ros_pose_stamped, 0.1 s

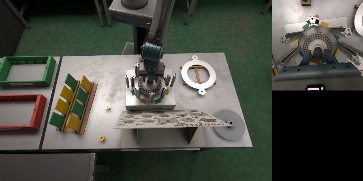R 524 226 140, 0 0 -100, -28 96 0, 46. Base. Camera 917 294 848, -40 -15 -90, -30 95 -3
pose: {position: {x: 0.5241, y: 0.2257, z: 0.1404}, orientation: {x: 0.140, y: -0.990, z: -0.001, w: 0.001}}
gripper: {position: 0.0458}
base: {forward: 0.0000, left: 0.0000, turn_left: 0.000}

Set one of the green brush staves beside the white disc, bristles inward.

pose: {position: {x: 0.5243, y: 0.2219, z: 0.1816}, orientation: {x: 0.140, y: -0.990, z: -0.002, w: 0.000}}
